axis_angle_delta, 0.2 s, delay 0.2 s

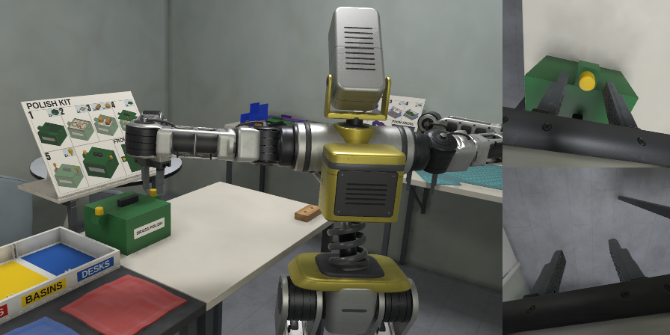R 271 -287 163, 0 0 -100, 42 91 0, 60. L 289 545 133, 0 0 -100, -58 -81 0, 49. Base. Camera -1132 303 610, 96 -4 -27, -3 -100 4

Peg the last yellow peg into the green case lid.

right position: 0.0 0.0 0.0
left position: 0.5 -0.9 3.4; rotation: -0.02 0.06 -1.00 0.6; gripper: 6.2
base: 0.0 0.0 0.0
